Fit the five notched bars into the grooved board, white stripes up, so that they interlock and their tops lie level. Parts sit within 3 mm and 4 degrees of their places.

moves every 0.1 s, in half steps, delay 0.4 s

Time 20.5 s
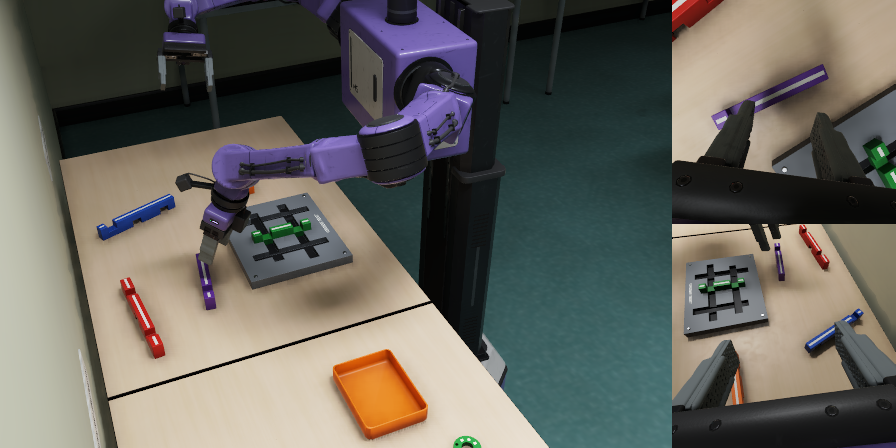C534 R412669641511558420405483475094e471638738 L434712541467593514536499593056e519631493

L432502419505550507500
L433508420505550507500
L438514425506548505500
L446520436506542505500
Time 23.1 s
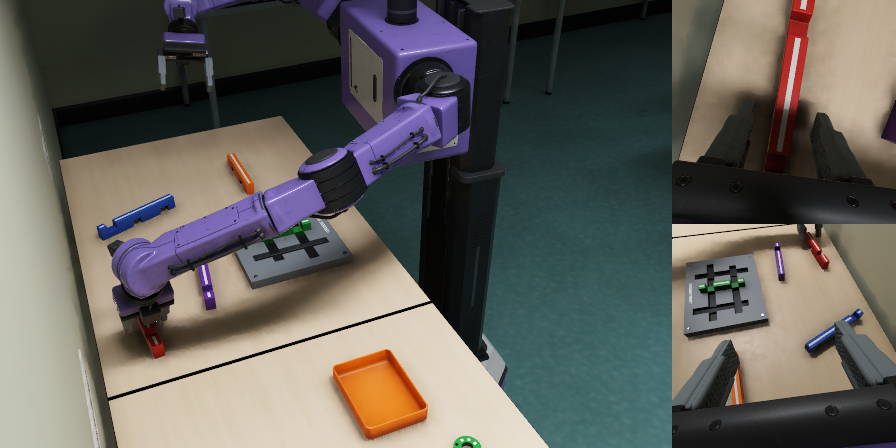C534 R412669641511558420405483475094e471638738 L406727508478589541588500548056e495652508

L500498500500500500481
hold
hold
hold
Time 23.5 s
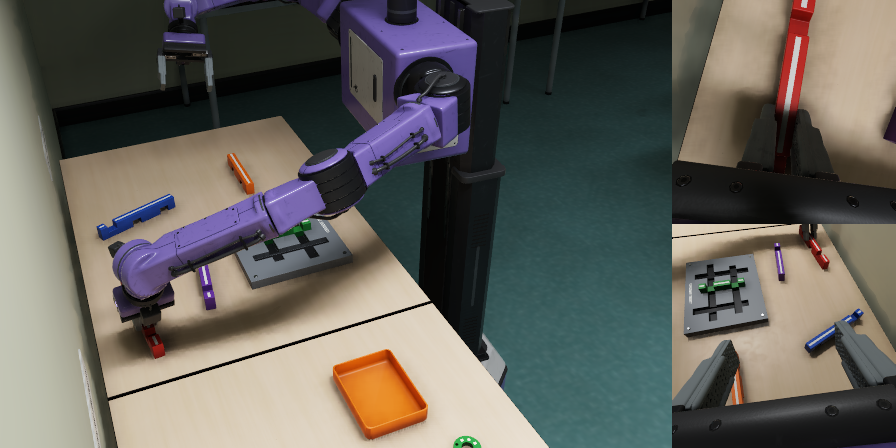C534 R412669641511558420405483475094e471638738 L406727508478589540588500548019e496652507

hold
L500478500
L502454501
L504426502500498500500
L506412505500494500500
L512426515500482500500
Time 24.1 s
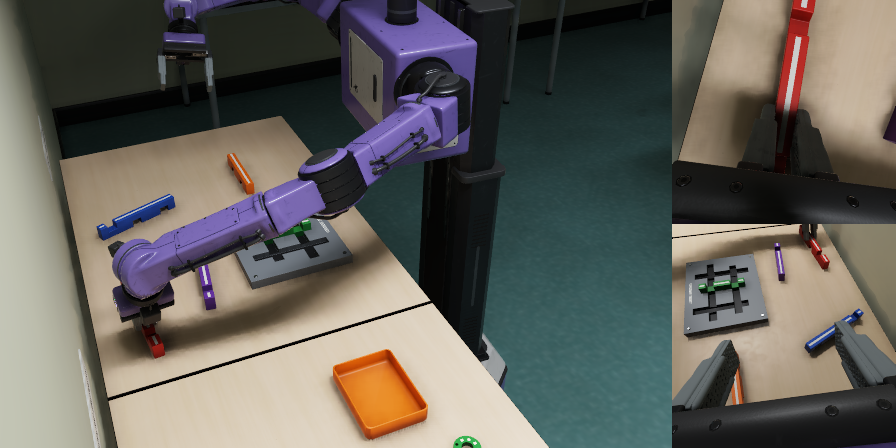C534 R412669641511558420405483475094e471638738 L406727508478589540588500548019e496652507

L519450528500470500500
L525476538502460501500
L531488545502454501500
L533496549503450499500
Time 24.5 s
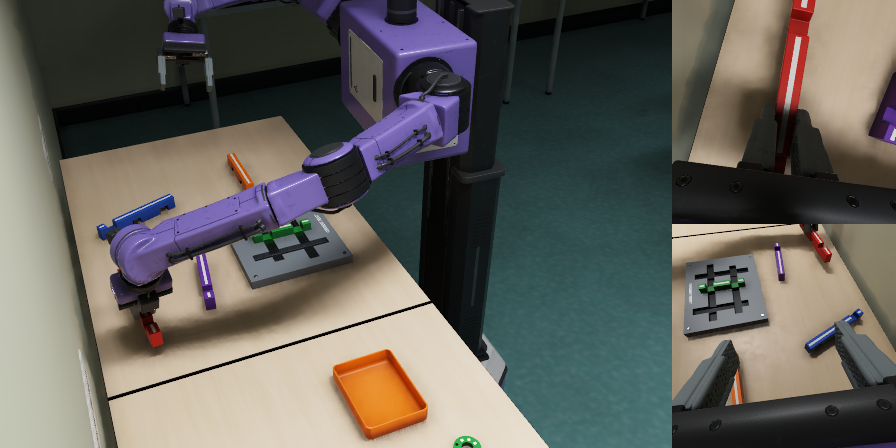C534 R412669641511558420405483475094e471638738 L407716509477589540587501549019e500645503

L535496550503448499500
L535498550502448501500
L536498548502448501500
L536498548502448501500
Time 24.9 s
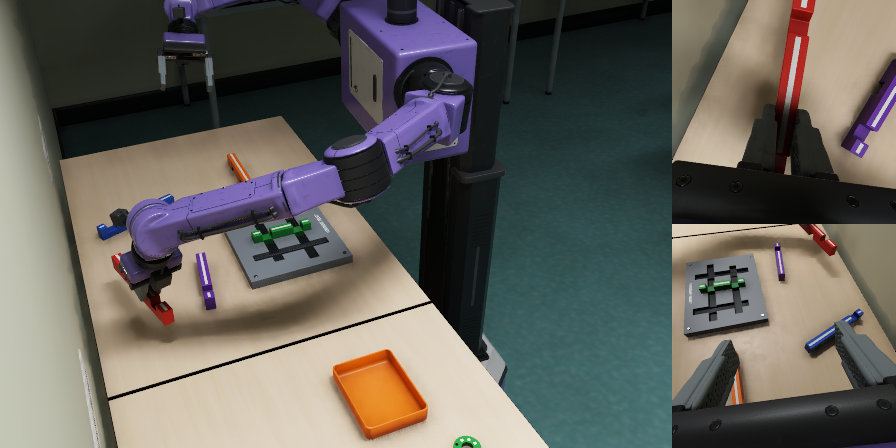C534 R412669641511558420405483475094e471638738 L410712514469589534575501566019e509640496

L536498548503448499500
L536500548503446499500
L537500546503446499500
L537500546500446500500
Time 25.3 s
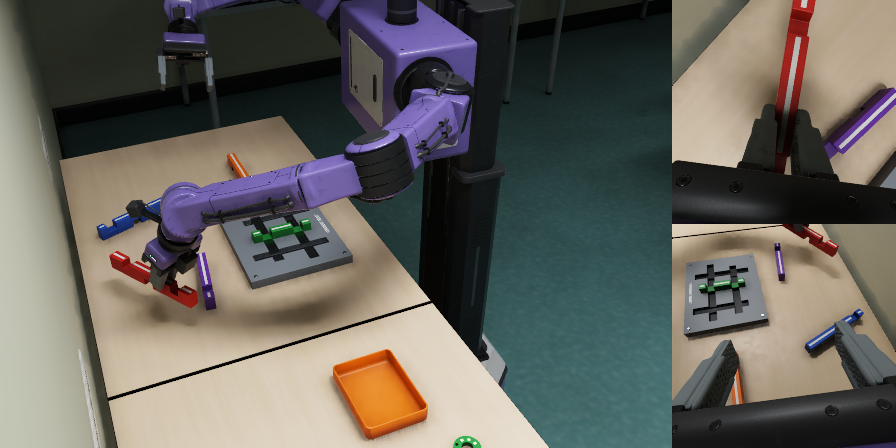C534 R412669641511558420405483475094e471638738 L416712521461589524553501585019e516636493

L537498546500446500500
L537498546500446500500
L537498546500446500500
L538500544500446500500
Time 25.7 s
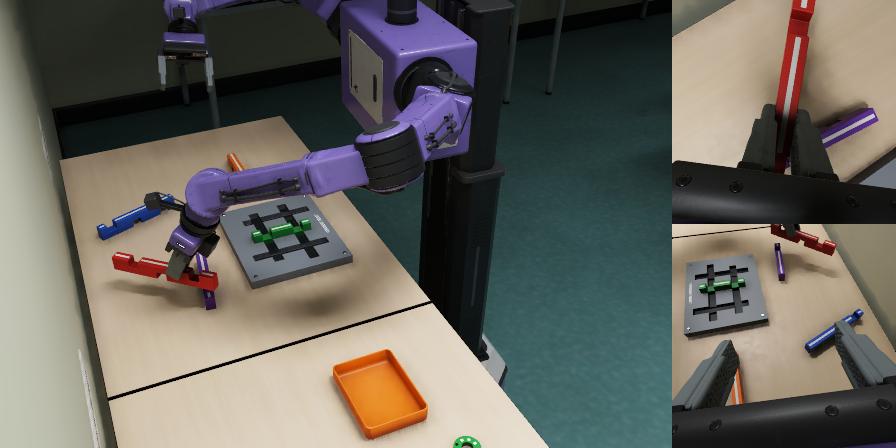C534 R412669641511558420405483475094e471638738 L420712528456589514531500595019e518633493

L538500544500448500500
L538500544500448500500
L539498545500448500500
L539498545500446500500
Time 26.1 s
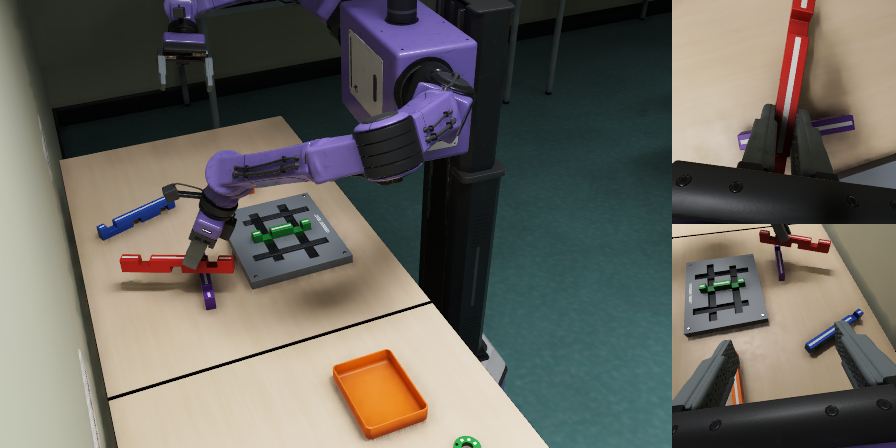C534 R412669641511558420405483475094e471638738 L427712536454589499499500600019e516629495

L541498546500446500500
L541500546500446500500
L541500546500448500500
L541500546500448500500
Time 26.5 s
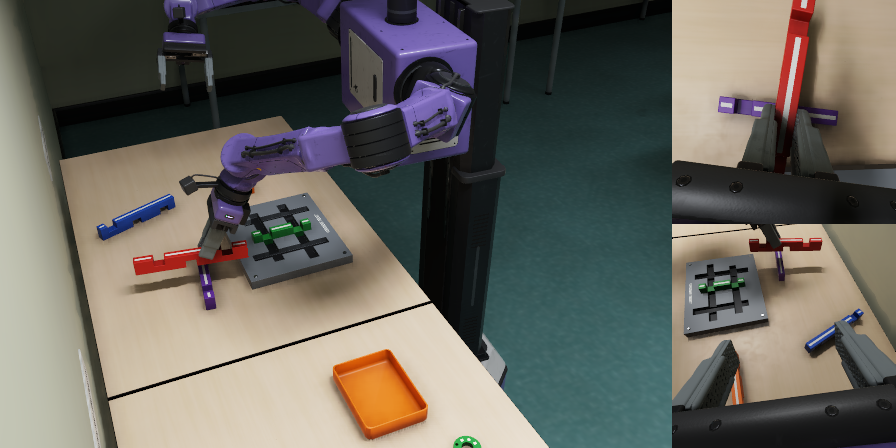C534 R412669641511558420405483475094e471638738 L432712542456589488474500597019e512627497

L541500546500448500500
L543500547500448500500
L543500547500448500500
L543500547500448500500
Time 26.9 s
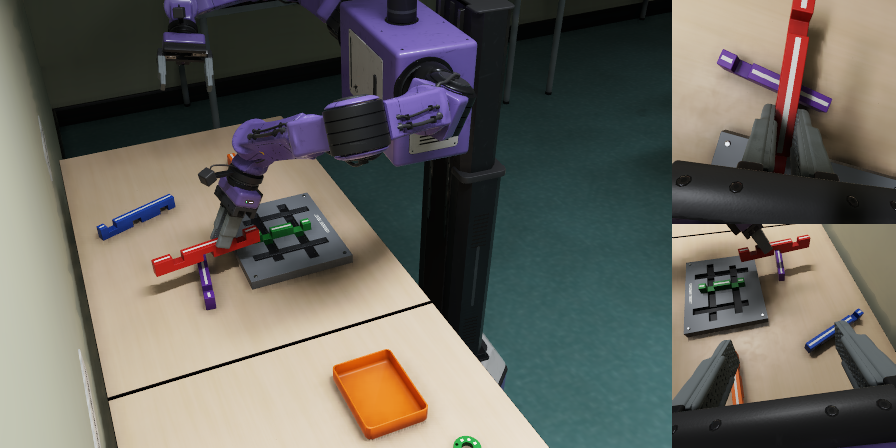C534 R412669641511558420405483475094e471638738 L439712550462589475445500583019e503625504

L543500547500446500500
L544500550498446499500
L544500550498448499500
L544498550500448500500
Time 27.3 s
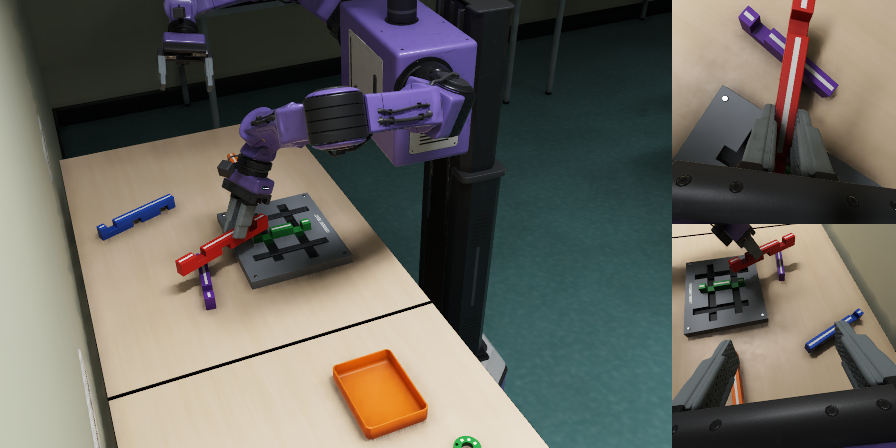C534 R412669641511558420405483475094e471638738 L446712557470589465424500565019e495625511

L544500550500448500500
L544498550500448500500
L544500550500448500500
L544500550500448500500
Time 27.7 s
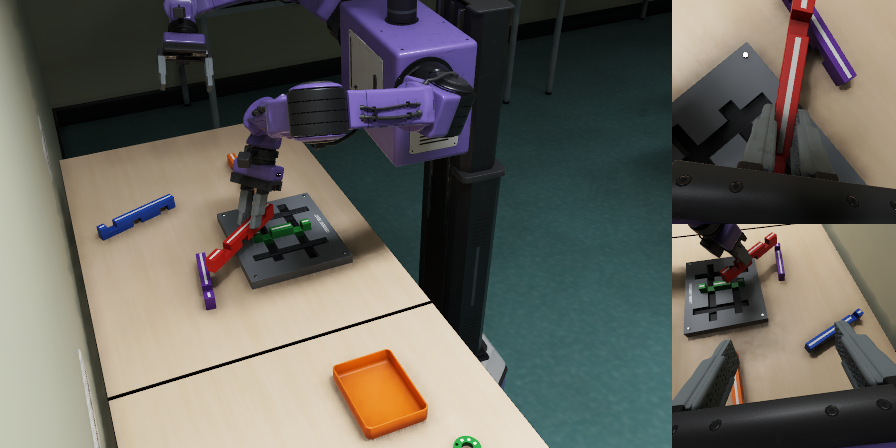C534 R412669641511558420405483475094e471638738 L452712565482589458408500540019e488626519

L546500551500448500500
L546500551500448500500
L543500552500448500500
L540500548500450500500
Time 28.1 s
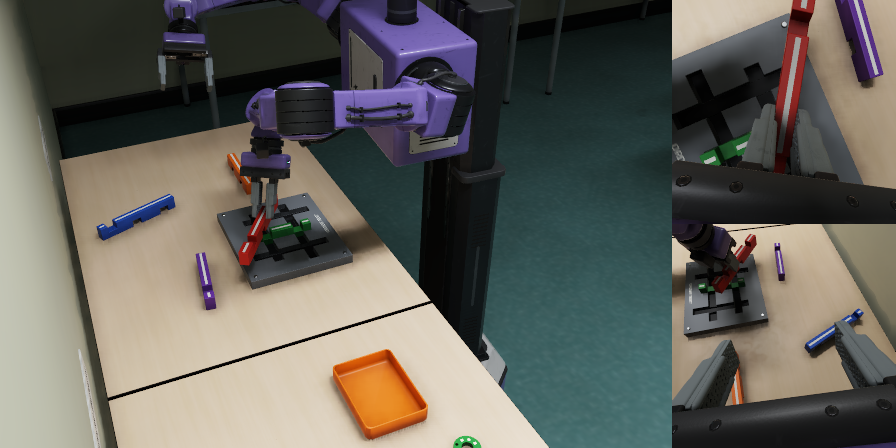C534 R412669641511558420405483475094e471638738 L459712573494589454401500513019e484630525

L538502544500456500500
L531508536500464500500
L524516528500472500500
L516522517500482500500
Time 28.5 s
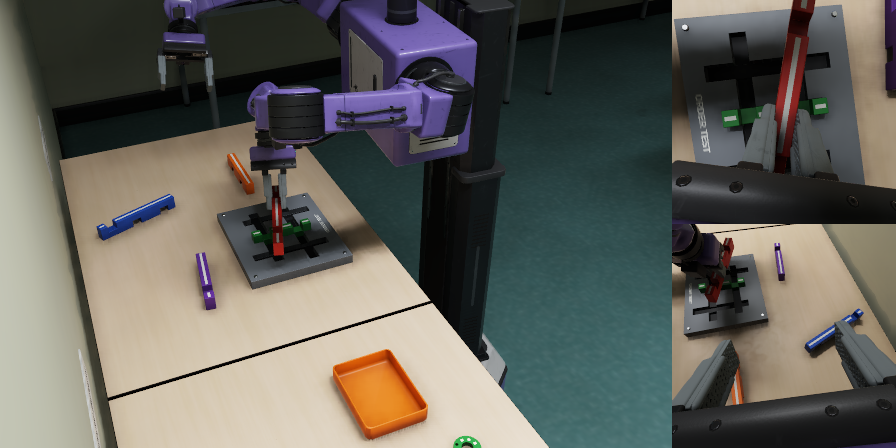C534 R412669641511558420405483475094e471638738 L466712581507589455401500484019e480634530

L509524509500490500500
L504520505
L502514501500498500500
L502508501
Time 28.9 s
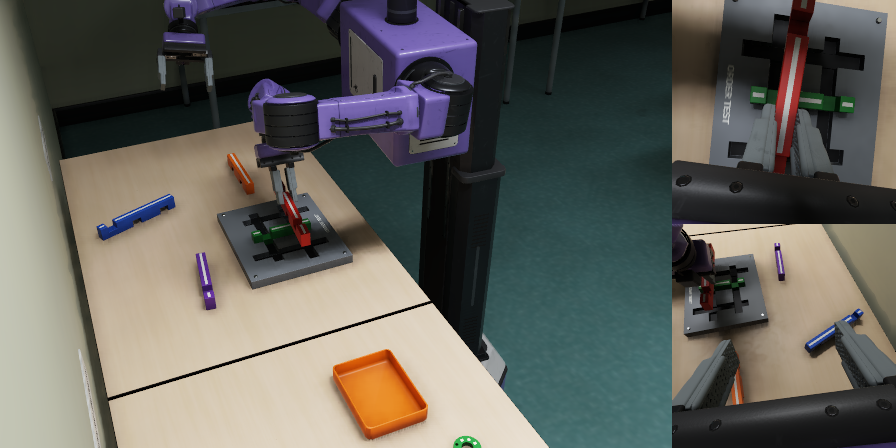C534 R412669641511558420405483475094e471638738 L470713586515589456406500467019e479638532

hold
hold
hold
L500506500
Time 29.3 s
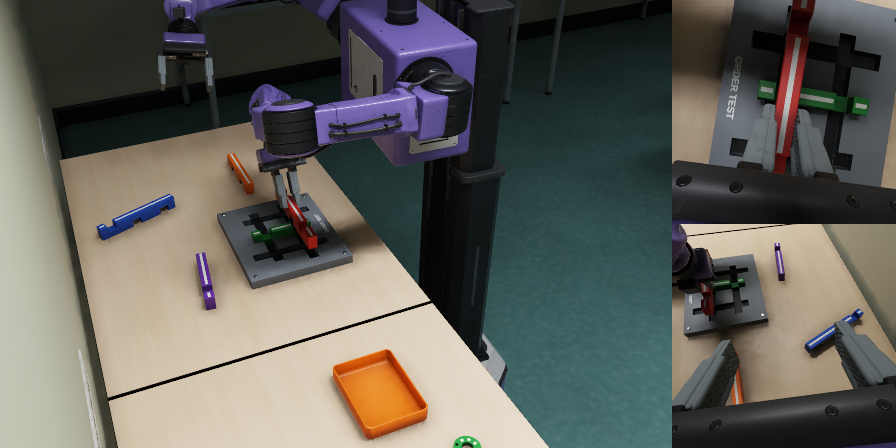C534 R412669641511558420405483475094e471638738 L471716587517589457407500463019e478641533

L502514501498498499500
L502522501
L500524500
L500524500
L500524500
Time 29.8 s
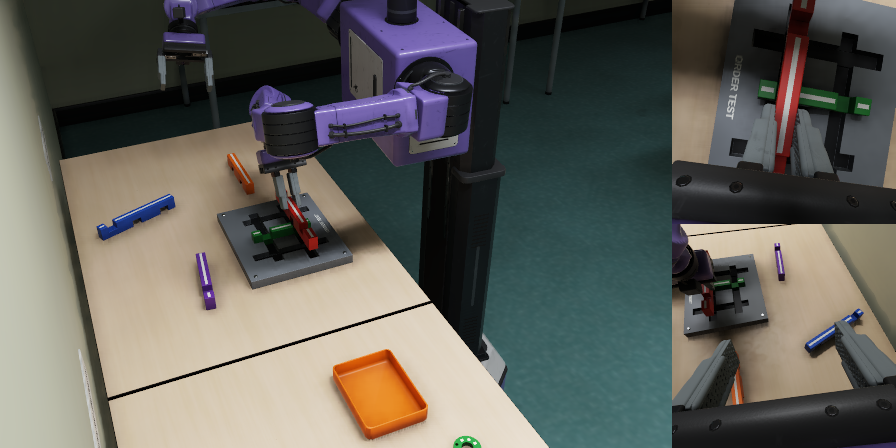C534 R412669641511558420405483475094e471638738 L471717587517589457407500462019e478642533

L500522500
L500520500
L500516500
L500514500
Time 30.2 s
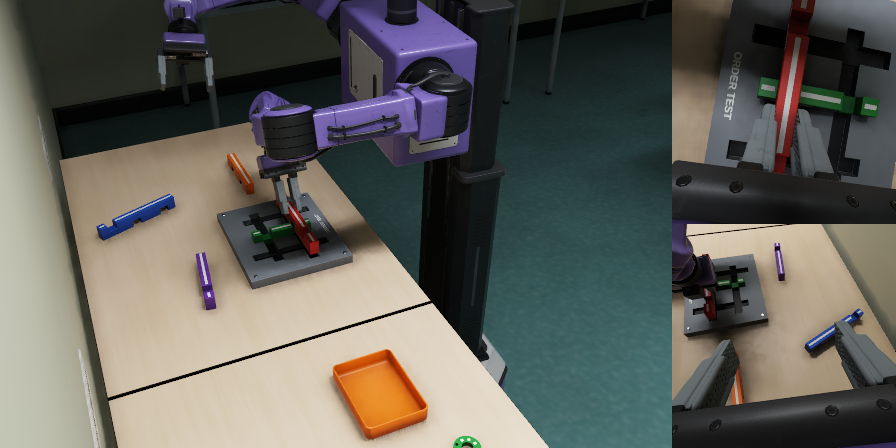C534 R412669641511558420405483475094e471638738 L471720587518588457408500462019e478644534

hold
hold
hold
L500500500500500500523
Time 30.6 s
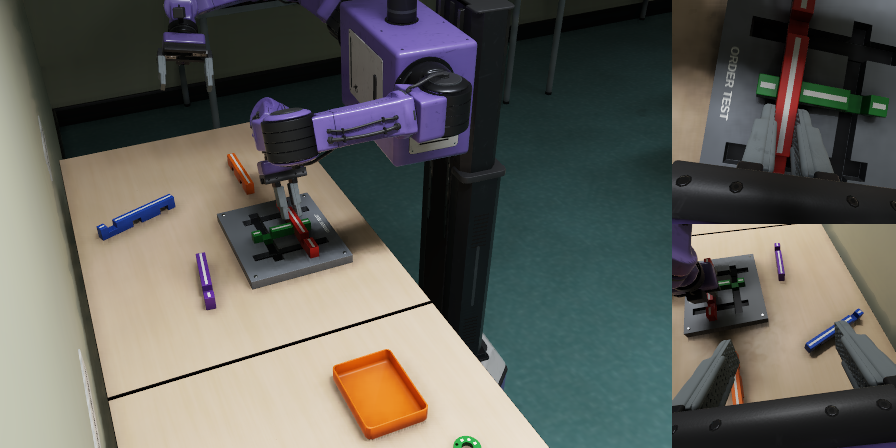C534 R412669641511558420405483475094e471638738 L471724588518588457408500462019e478646534

hold
hold
hold
hold
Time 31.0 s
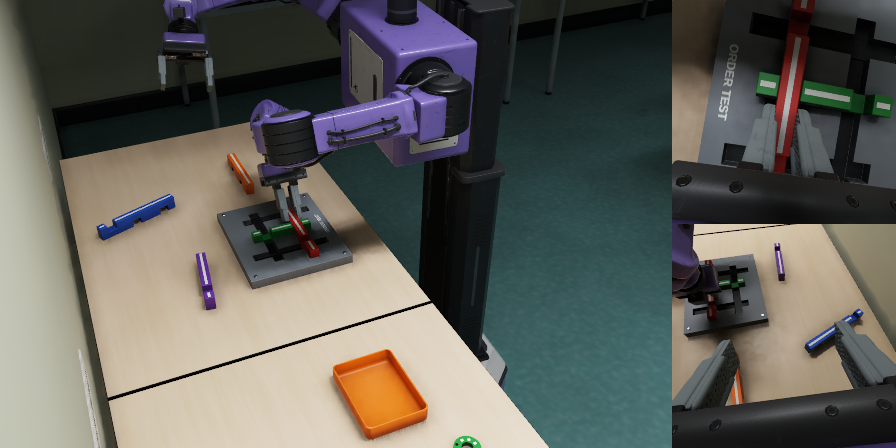C534 R412669641511558420405483475094e471638738 L471725588518589457408500462022e478647534

hold
L500478500
L501452498
L498416487
L498392470
L491388439
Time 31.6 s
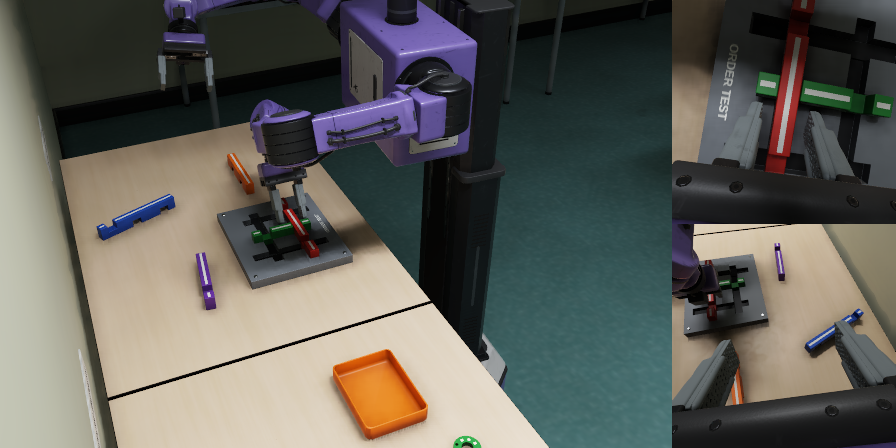C534 R412669641511558420405483475094e471638738 L471724588518588457408500462042e478646534

L490400407
L489432384
L490462373501500498500
L493484370
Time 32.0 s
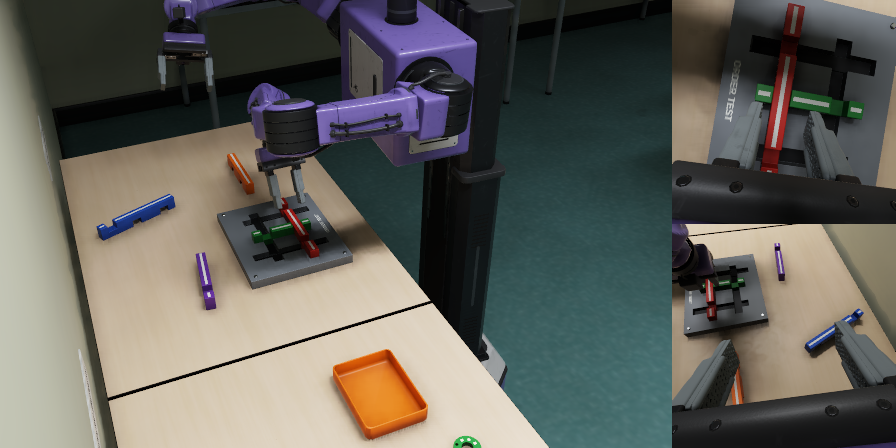C534 R412669641511558419405483475094e471638738 L471712585517589457408500462042e479640532

L495494371
L500498374500500500500
L506500377
L510500381
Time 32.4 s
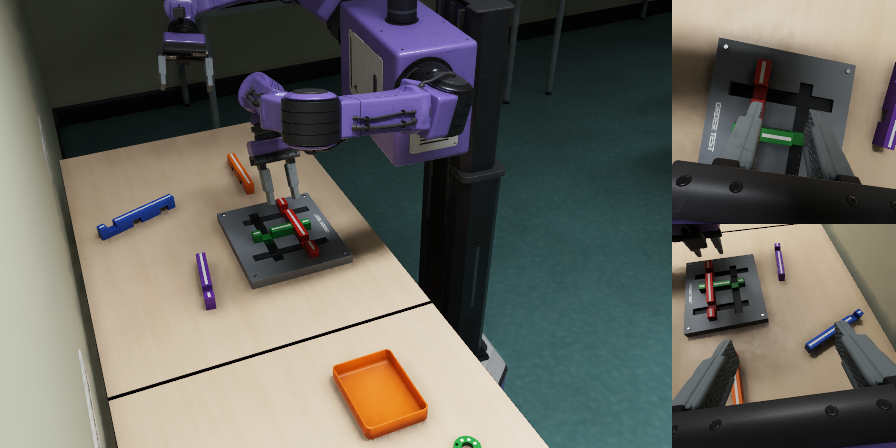C534 R412669641511558420405483475094e471638738 L469702568518589458408500462042e488630518

L514500383
L519502386500500500500
L523502388
L528502390
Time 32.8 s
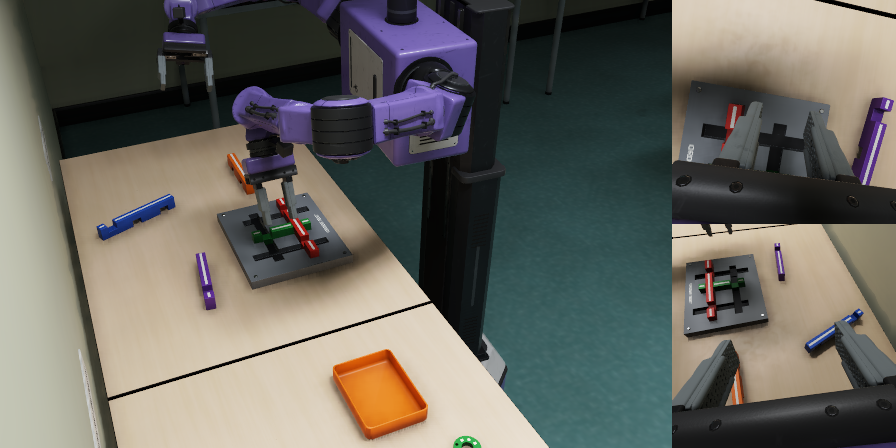C534 R412669641511558419405483475094e471638738 L469701546517589458408500462042e504627503

L531500392500500500500
L536502397
R501500498 L539502399
R502504488504498500500 L545502401
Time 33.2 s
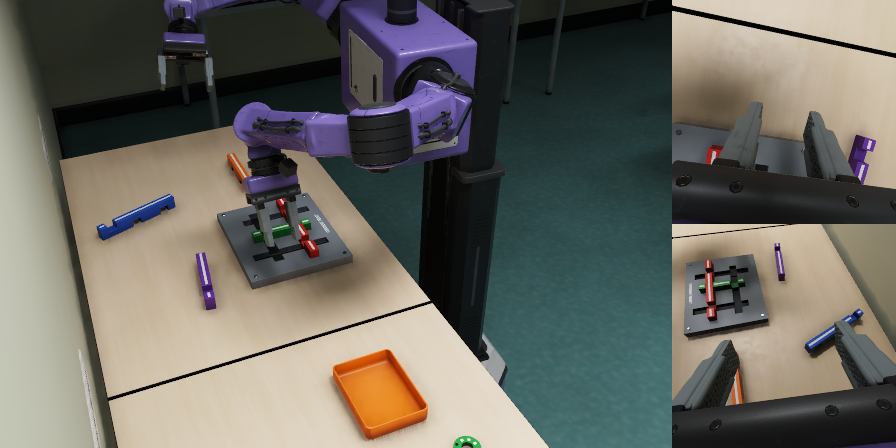C534 R412669641511558419405483475094e471638738 L472701529517590459408500462042e518626494

R507510470511494501500 L548500403
R515524438521486504500 L553500408500500500500
R520536405530480507462 L556502410
R524544380535478507500 L563502413
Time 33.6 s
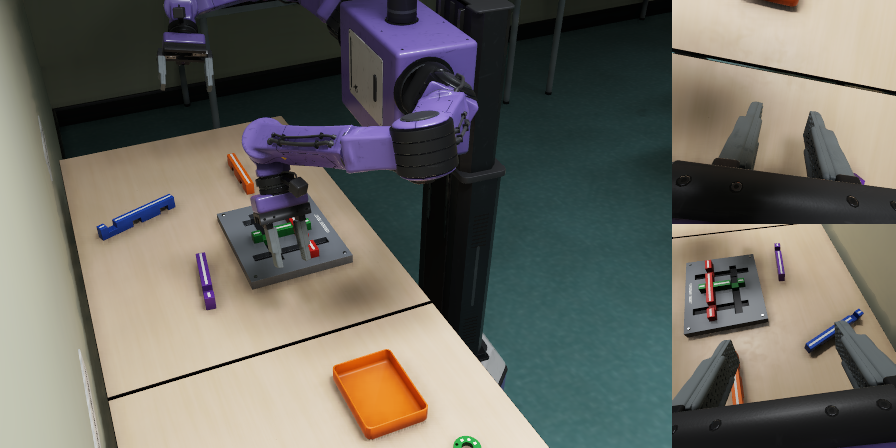C534 R412669641511559420405483474094e471638738 L478701513517590459408500462042e534628489

R526550367536478510500 L567504415
R527552361531480509500 L571504420500500500500
R528552359527482509500 L574504423
R528554359523486508500 L578504428
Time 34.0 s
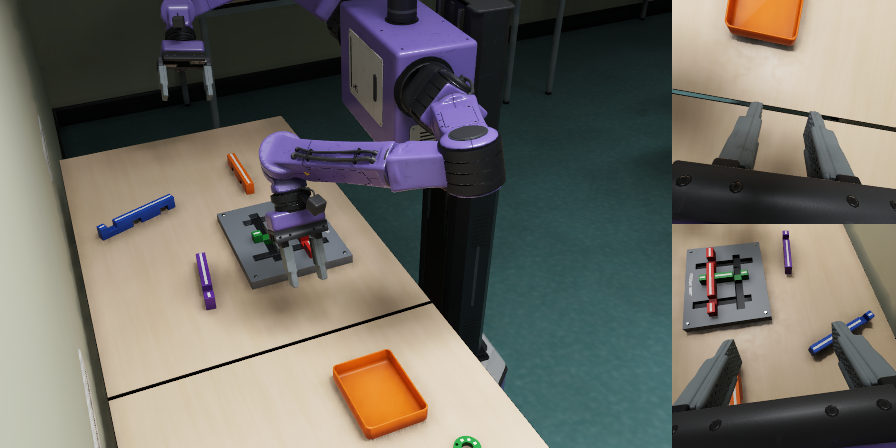C534 R414673629516569429408485464058e461629730 L486701499517590460408500462042e552636487

R527554358520488508500 L584504429
R527554358516492508500 L591502430
R525556357512496506500 L597502431499500497500
R525558357511500506500e469498351 L602500434
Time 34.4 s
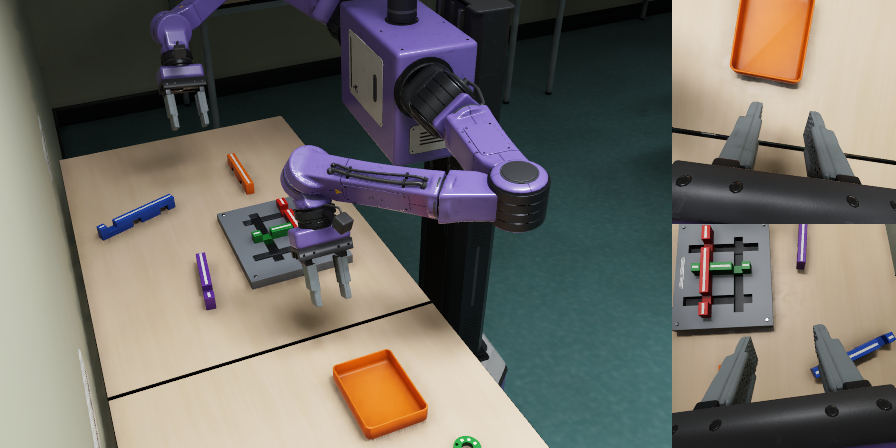C534 R418681610519579442413487453056e451622716 L496701488516590460408499462042e566649489

R525560357509504505500 L606500436
R525562357507508504500 L609500437
R524564359506514501500 L614500442
R523568361505518498500 L617500444498498499500
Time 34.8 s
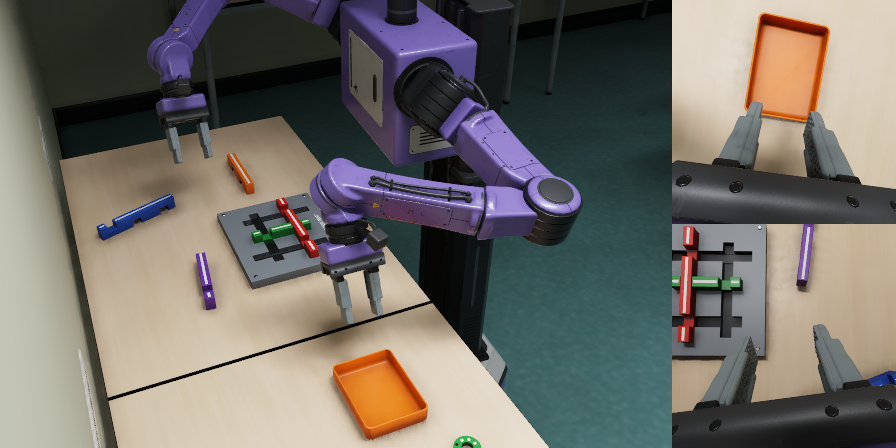C534 R422690586519586452415489448056e440618687 L511701477515591461407499462042e585664501

R522570363505522496500 L622500448
R522572367504526493500 L622500453
R520572375502530492500e532560374 L619500458501500498500
R518566397503530490500 L603500466
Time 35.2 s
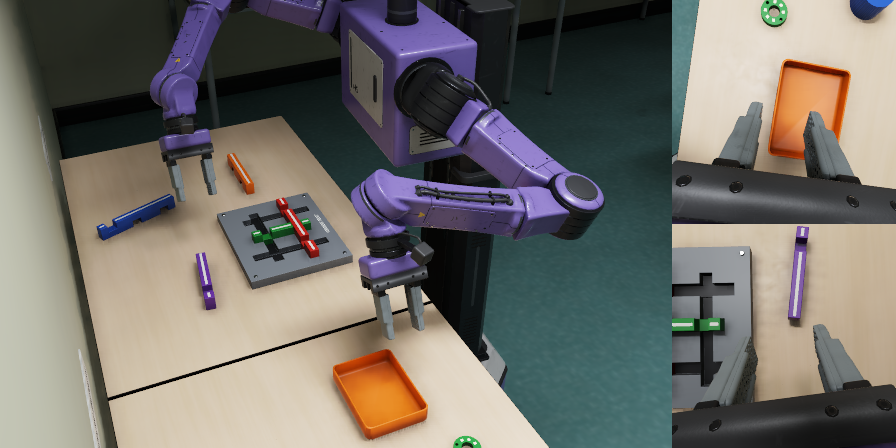C534 R426699566517588455413491451056e439620670 L525701469515591461407499462042e595669510

R513554419502528492500 L585500475e529500553
R507538447501522494500 L558500483e524486533
R502522470 L534500491e519480519
R498510486 Le512480506
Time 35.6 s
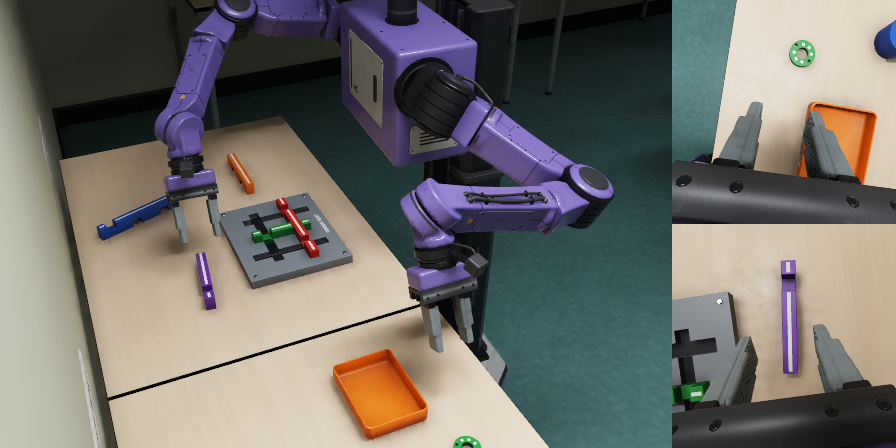C534 R429710546514588456408496462056e441629648 L544701461515591461408499462042e603673524

R497504494
R499502497500502500500
hold
R500500500
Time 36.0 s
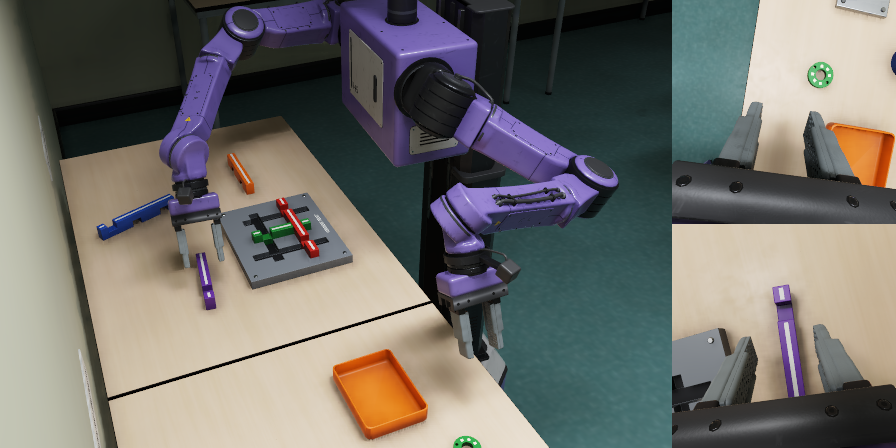C534 R431716538513588455404500472056e446636637 L553701459516591461408500462042e607672531

hold
R499502502
R499514502
R499530502
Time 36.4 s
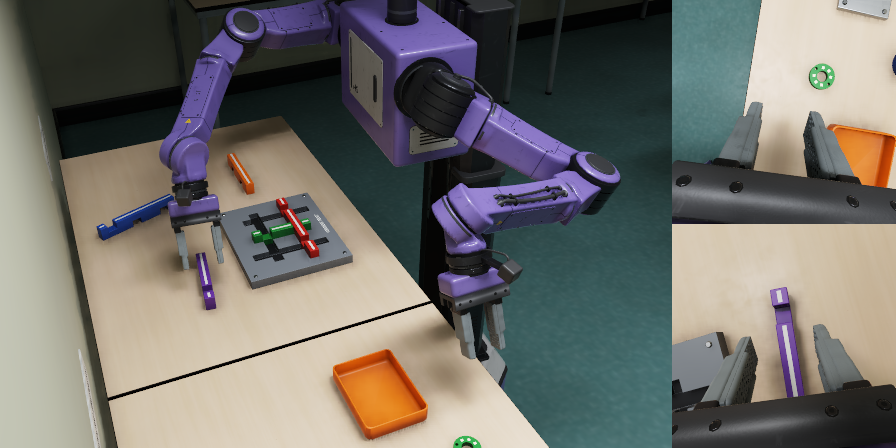C534 R431717537512588455404500474056e446637637 L553701458516591461408500462042e608670531

R500544500
R500550500
R497544501
R499534502
R499520502
R500510500
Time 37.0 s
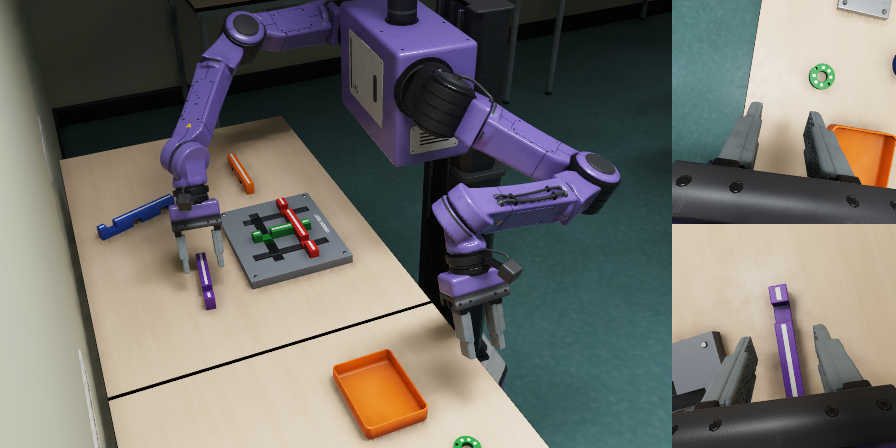C534 R431720537512588455404500474056e446639636 L553701459516591461408500462042e608670531

hold
R500500500500500500460
R500500500500500500460
R500500500500500500465
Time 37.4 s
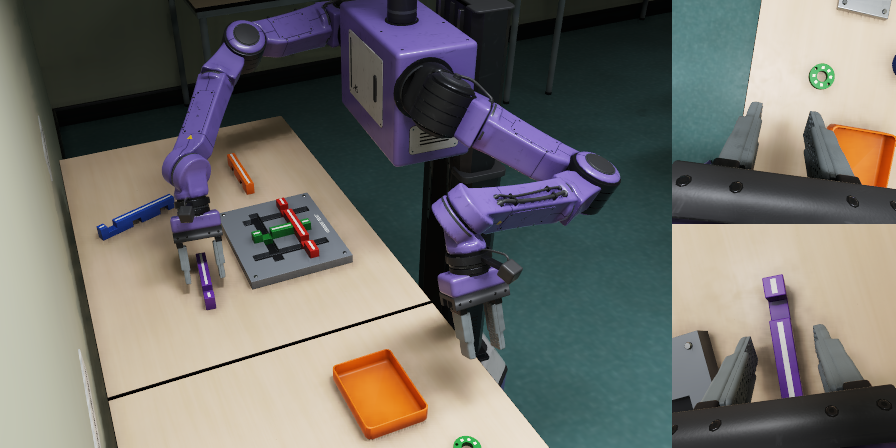C534 R431726537512588455404500473056e447643635 L553701458516591461408500462042e608670531

hold
hold
hold
hold
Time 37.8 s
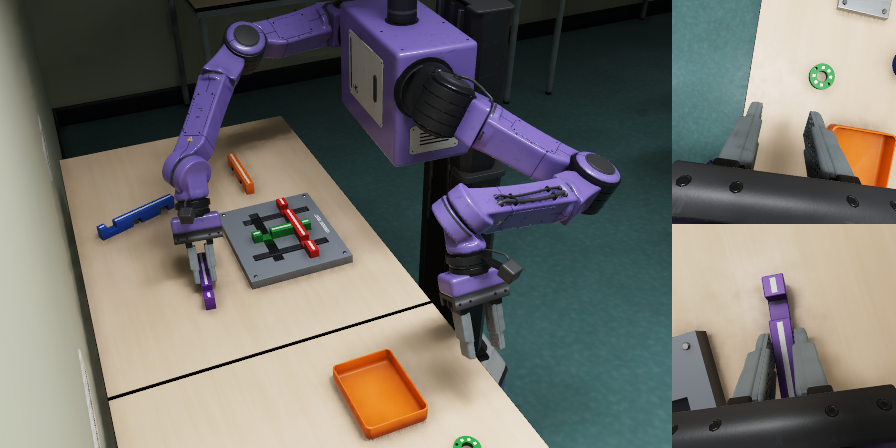C534 R431727537512588455404500474019e447644635 L553701458516591461408500462042e608670531

Re496512507 Le500500500
Re493524514
Re490534520
R499490502
R499468502e488506514
R501442503
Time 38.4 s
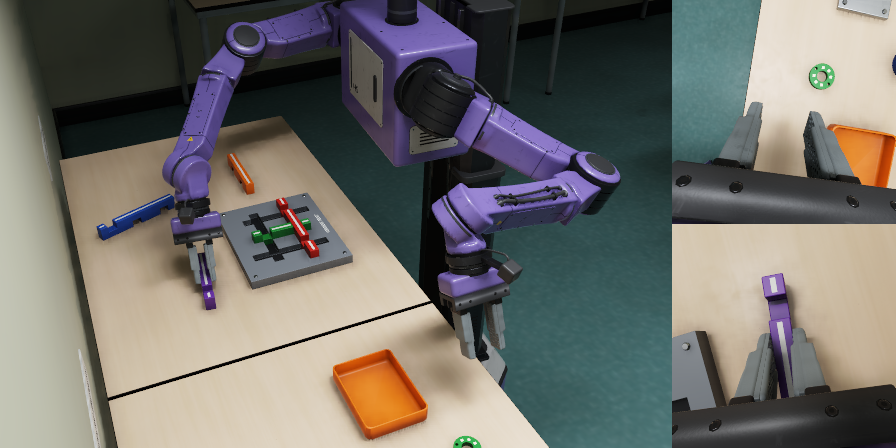C534 R431727537512588455404500473019e446645636 L553701458516591461408500462042e608670531

R503418504500504500500 L502498501
R507416513500510500500 L502498501
R515436528500522500500
R523464546501534498500
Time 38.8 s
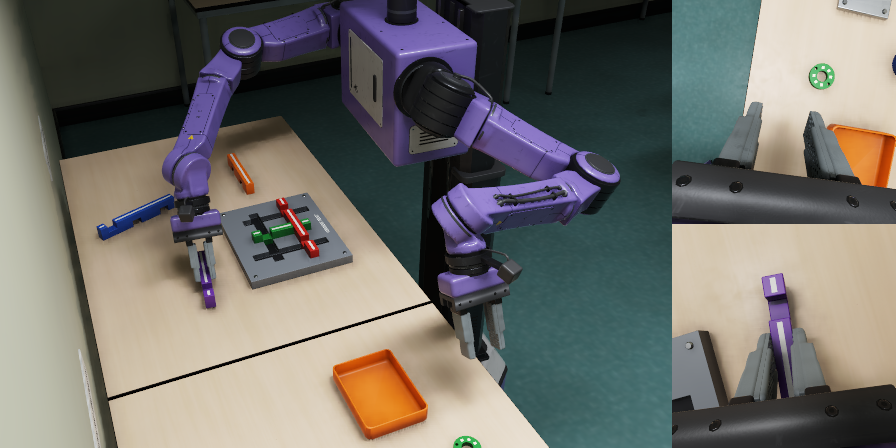C534 R431724537512588455404500474019e445647638 L553702458516591461408500462042e608670531

R530484559501544498500
R533494567499548497500
R535498570498550499500
R535500570500552500500
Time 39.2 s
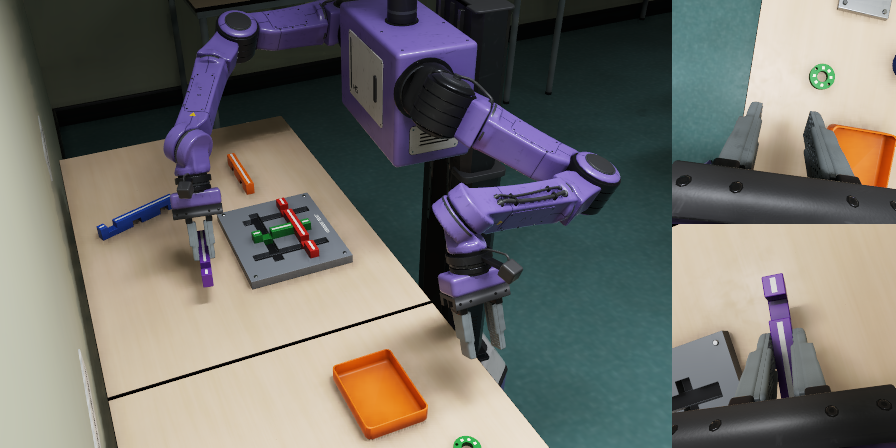C534 R432713541508588454401499483019e442637644 L554701458516591461408500462042e608671531

R537500571501552498500e528406512
R535500570501554498500e535410502
R535500572501554498500
R535500572501554498500
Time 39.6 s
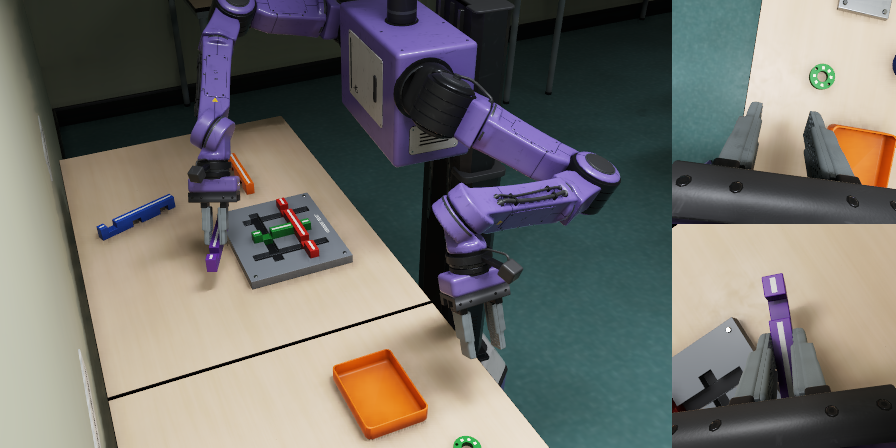C534 R437712549497588453400500506019e441628650 L553701459516591461408500462042e608671531

R536500573501554498500
R536500573500554500500
R536500573500554500500
R535500572500554500500
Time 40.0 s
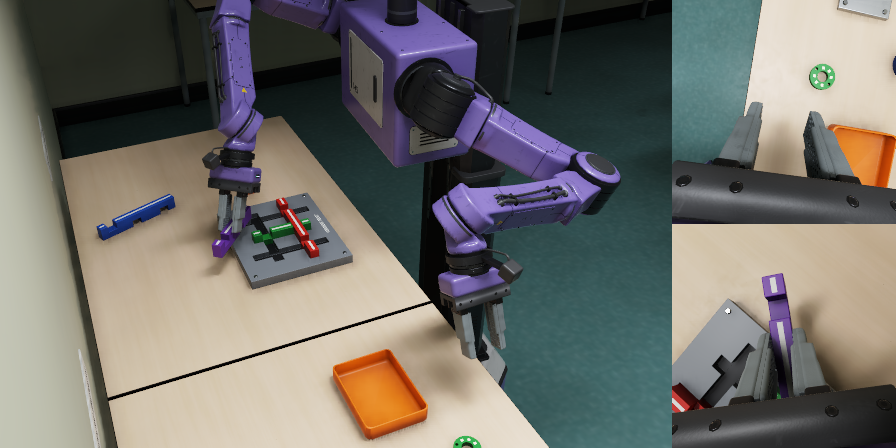C534 R442712560484588456406500533019e445614652 L554701458516591461408500462042e608671531

R536500573500552500500
R535500572500552500500
R536500573500552500500
R535500570500552500500
